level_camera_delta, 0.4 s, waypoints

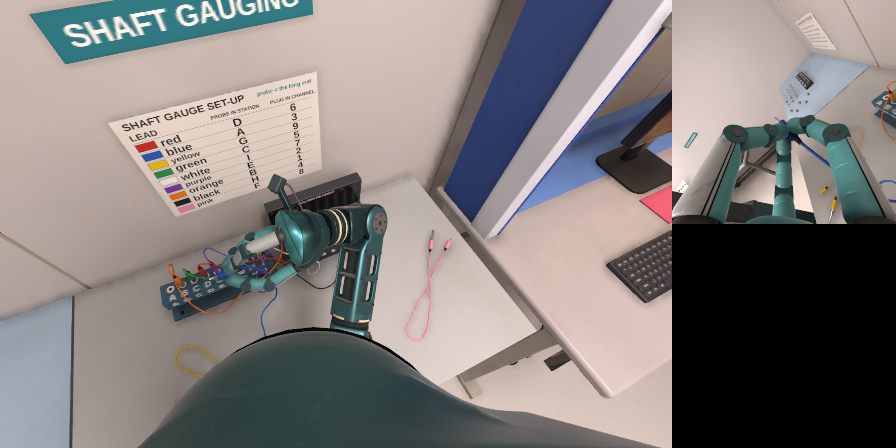R -161 438 213, -90 17 -40, 7 96 25, 3, tips 0 -3 146, 12 7 151, -12 7 151. Base. Camera 1706, 0 83 56, 100 0 0

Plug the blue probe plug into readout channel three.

R532587574523544471497t500501500i485492491m515491491 B500500500
